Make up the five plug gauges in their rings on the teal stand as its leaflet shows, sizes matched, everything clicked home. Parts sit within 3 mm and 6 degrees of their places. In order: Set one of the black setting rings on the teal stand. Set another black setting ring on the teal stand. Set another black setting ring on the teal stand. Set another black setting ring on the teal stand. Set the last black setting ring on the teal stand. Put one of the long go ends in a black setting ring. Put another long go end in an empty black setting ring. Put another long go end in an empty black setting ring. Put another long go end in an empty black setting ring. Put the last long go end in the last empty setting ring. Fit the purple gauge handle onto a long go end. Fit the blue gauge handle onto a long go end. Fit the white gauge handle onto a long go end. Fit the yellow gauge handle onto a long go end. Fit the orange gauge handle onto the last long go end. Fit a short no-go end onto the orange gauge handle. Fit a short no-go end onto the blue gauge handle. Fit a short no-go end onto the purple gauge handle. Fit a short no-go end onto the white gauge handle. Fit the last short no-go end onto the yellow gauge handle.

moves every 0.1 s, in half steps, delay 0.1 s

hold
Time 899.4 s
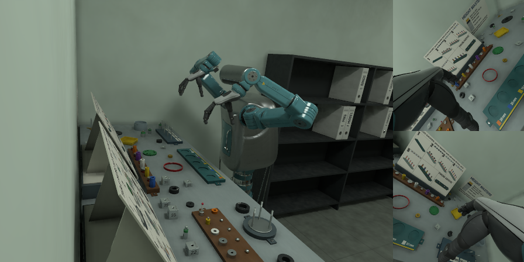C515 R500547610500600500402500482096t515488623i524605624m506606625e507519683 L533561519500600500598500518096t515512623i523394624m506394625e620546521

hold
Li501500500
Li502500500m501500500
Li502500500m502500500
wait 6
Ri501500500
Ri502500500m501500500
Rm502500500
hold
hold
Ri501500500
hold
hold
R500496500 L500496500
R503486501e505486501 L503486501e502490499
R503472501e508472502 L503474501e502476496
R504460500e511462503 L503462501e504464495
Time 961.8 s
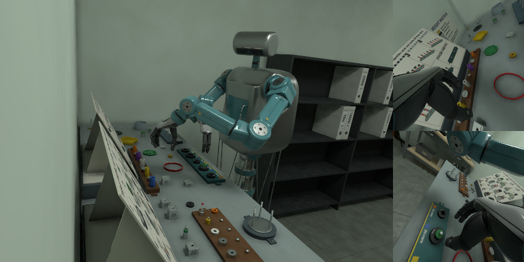C515 R521596540500600500500500400053t515513624i524580626m506581625e506576628 L477592514500600500593500463059t515490625i524417625m506417625e566565491

R488494507
hold
R500500500
hold
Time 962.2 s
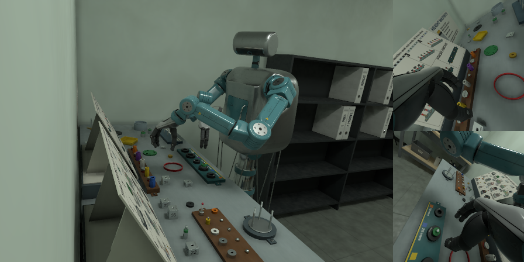C515 R519594541500600500498500400054t515512624i524581626m506581625e505576629 L477592514500600500593500463059t515490625i524417625m506417625e566565491

hold
B502498494
B504495484
B507492473
B510490462
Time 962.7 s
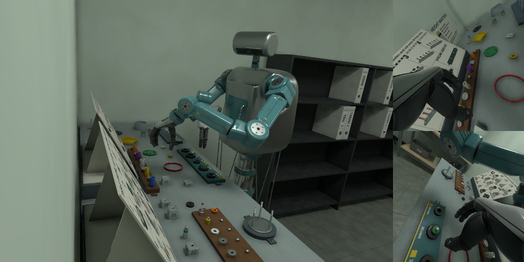C515 R517594543500600500496500400054t515512624i524581626m506581625e505576631 L474592517500600500592500461059t515490625i524417625m506417625e562565492

B513487452
B515485443
B516483436
B518481430
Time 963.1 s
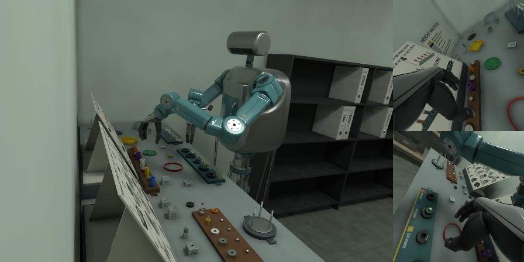C515 R502594557500600500482500402054t515512624i524581626m506581625e502576646 L456592537500600500586500449059t515490625i524417625m506417625e540565500

B519479426
B519479424
B519479424
B519479425
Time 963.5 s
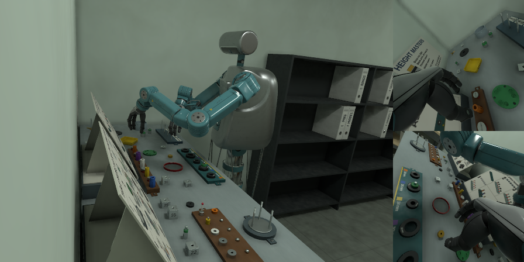C515 R483594583500600500460500408054t515512624i524581626m506581625e503576670 L433592574500600500572500431059t515490625i524417625m506417625e507565519

B518480428
B517481433
B516483439
B514486447
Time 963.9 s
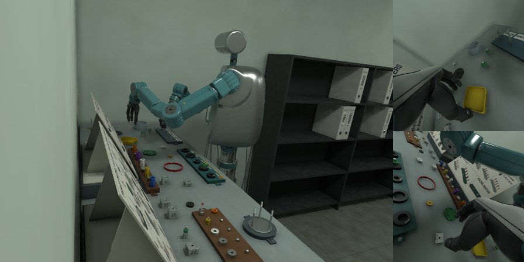C515 R470594612500600500441500419054t515512624i524581626m506581625e509576692 L420592615500600500555500416059t515490625i524417625m506417625e479565545

B511488455
B509491465
B506494476
B503497488
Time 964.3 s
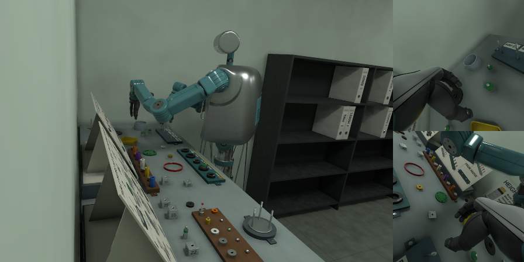C515 R465594632500600500430500428054t515512624i524581626m506581625e516576706 L416592642500600500542500409059t515490625i524417625m506417625e465565564

hold
hold
hold
hold
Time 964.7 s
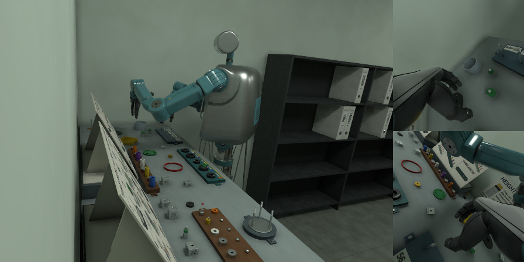C515 R465594635500600500429500430054t515512624i524581626m506581625e517576708 L416592646500600500540500408059t515490625i524417625m506417625e463565567

hold
R486500508 L485500490500498500500t500494500i500505500m500505500
R468500517 L467500480500494500500
R448500529500502500500 L444500469500486500500i500505500m500505500
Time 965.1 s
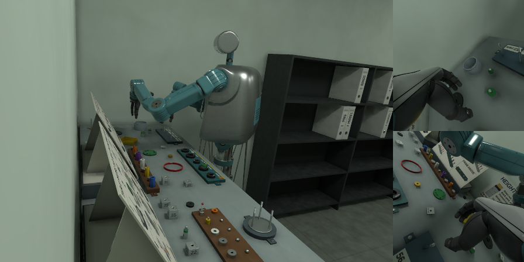C515 R464594636500600500429500430054t515512624i524581626m506581625e517575708 L415592645500600500541500409056t515489625i524418626m506418625e463565567

R430500538500506500500 L426500459500476500500t500496500i500504500m500504500
R418500545500506500500 L414500451500470500500t500498500i500501500m500501500
R414502548500506500500 L411502449500466500500t501492499i500504499m500504499
R412506549499506503500 L412508451500466500500t500499500i500501500m500501500
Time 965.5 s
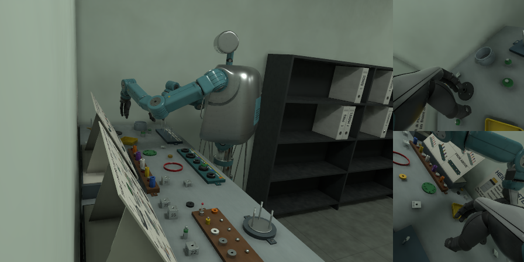C515 R450594643501600500427501432054t515512624i524581626m506581625e513571709 L400592637500600500554500416045t515483625i524424626m506423625e461561567

R416510546499508503500 L418516454499468503500t500494499i500504500m500504499
R428522539 L429526461499470503500t500502500i500499500m501500500
R439532535501506502500e479468501 L444536469498474501500t500502500i500499500m500499500
R455544525e484470508 L459548478498480501500
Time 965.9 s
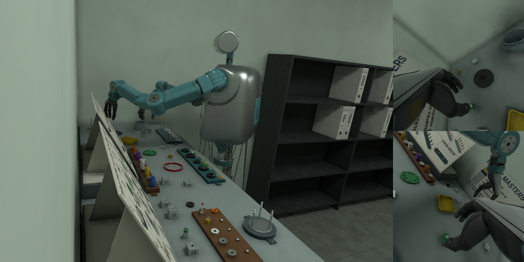C515 R431598654501600500424500436054t515512624i524581626m506581625e507563708 L381597626501600500574500433039t515479624i524426625m506426625e458557572

R469550519501504502500e490478506 L473556486499484503500
R485544509e497492502 L486548492501490502500
R493530504e498498501 L493534497
R498516501e501500502 L499518498
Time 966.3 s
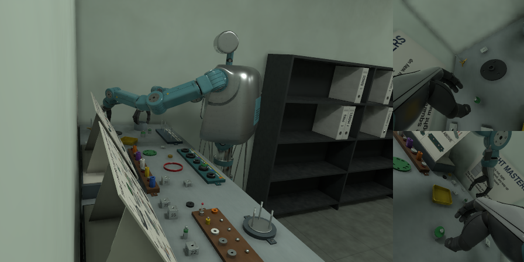C515 R425606657500600501422501437054t515512624i524581626m506581625e505560708 L376606623500600500580500441042t515481624i524425625m506425625e458558575

R500506500 L501506502
hold
hold
hold
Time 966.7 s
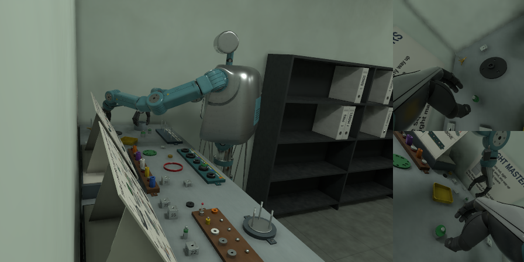C515 R425608657500600501422500437054t515512624i524581626m506581625e505560708 L376608623500600500581500441042t515481624i524425625m506425625e458559576

hold
R506516494t500504500i500497500m500497500 L505516509t500497500i500503500m500502500
R513534490t500506500i500495500m500495500 L509534515t500495500i500505500m500504500
R513550490t500506500i500495500m500495500 L509550515m500504500
R508554493t500505500i500495500m500495500e504508495 L505554509t500496500i500505500m500504500
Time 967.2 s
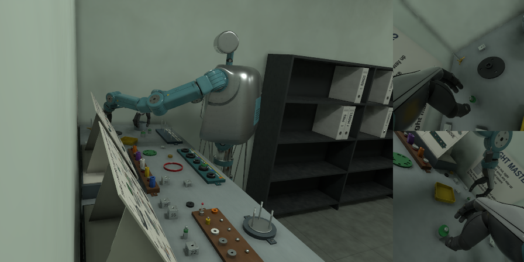C515 R426612656500600501422501437048t515515625i524578626m506578625e506562708 L377612625500600500581500441037t515479624i524427625m506426625e459560577

R504542495t500504500i500494500m500495500e500498500 L503542505t500496500i500505500m500504500
R500520500t500504500i500494500m500495500e498494504 L501522502i500505500m500504500
R500508500t500504500i500494500m500495500e498494504 L500508500t500496500i500505500m500504500
Rt500504500i500494500m500495500e498494504 L500504500t500496500i500505500m500504500
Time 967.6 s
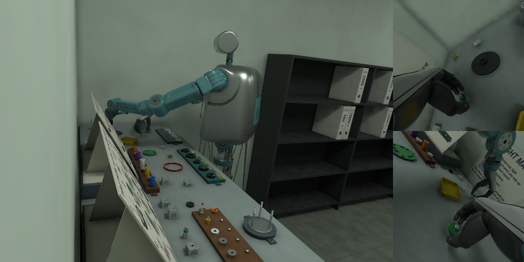C515 R427621655500600501422500437034t515521625i524570626m506571625e506562707 L378621626500600500581500441026t515474624i524434625m506432625e460562580

R500500500t500505500i500494500m500495500 Lt500496500i500505500m500504500
Rt500505500i500494500m500495500 Lt500496500i500505500m500504500
Rt500505500i500499500m500495500 Lt500496500i500505500m500504500
Rt500500499m500495500 Lt499496500i500505500m500504500
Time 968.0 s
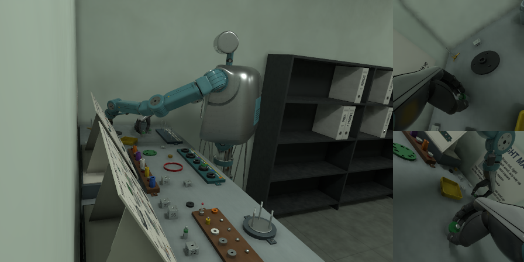C515 R427621655500600501422500437025t515525625i524565626m506566625e506562707 L378621626500600500581500441017t516470624i524440625m506437625e460562580

Rt500507498i499495498m500498498 Lt500501500i500501500m500504500
Rt501512497i499491498m500496498 Lt500501500m500504501
Rt501514497m500496498 Lm500504500
Lt500497500i500502500m501500500
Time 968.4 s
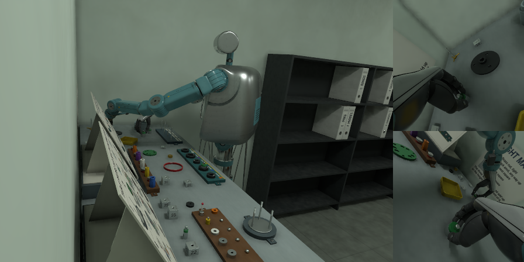C515 R427621655500600501422500437023t515526624i524564625m506564625e506562708 L378621626500600500581500441014t515470625i524442626m506441625e460562580

Lt501491498i499505499m500502499
Lt501488497i499506498m500503498
Lt501488496m500505497
Lt501488496i499506497
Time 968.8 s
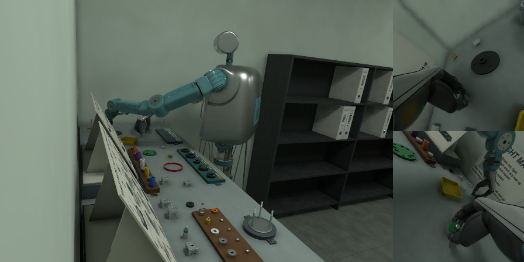C515 R427621655500600500422500437022t515527624i525564626m506564625e506562708 L378621626500600500581500441011t515468625i524443626m506442626e460562580

hold
Lt501489497i498506498
hold
hold
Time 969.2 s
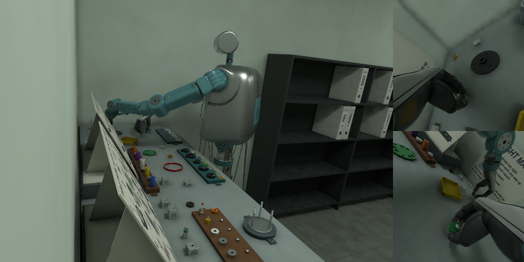C515 R427621655500600500422500437022t515527624i525564626m506564625e506562708 L378621626500600500581500441010t515467624i524443625m507442625e460562580

R500482500 L500480500
R501462502 L500458500
R505438504t501513497i498492498m500495498 L506436499500502500500
R512424509500498500500 L514422501500504500500t501488497m499506498
